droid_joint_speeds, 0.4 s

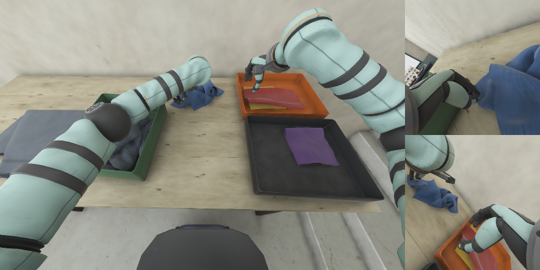R joints 80 58 -39 107 87 -102 80, 609 -162 962, 9 2 -100, 98 17 9, 43, tips 13 11 104, 18 67 105, 3 67 105. L joints 92 19 -58 54 87 -136 159, 674 97 830, 1 1 -100, -44 -90 -2, 0, tips 13 -37 102, 18 -44 104, 3 -44 104. Torso joints 140. Base. Head 0 40. Camera 214 -1 1238, 56 0 -83, 0 -100 0

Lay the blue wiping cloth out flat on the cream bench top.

[0.00, 0.00, 0.00, 0.00, 0.00, 0.00, 0.00, 0.46, 0.000, 0.000, 0.000, 0.000, 0.000, 0.000, 0.000, 0.000, 0.000, -0.01, -0.01, -0.01, -0.01, -0.02, 0.02, -0.01, 1.00, 0.000, -0.008, -0.001, -0.001, 0.008, 0.000, 0.000, 0.009, 0.000, 0.000, 0.000, 0.000, 0.000, 0.00, 0.00]
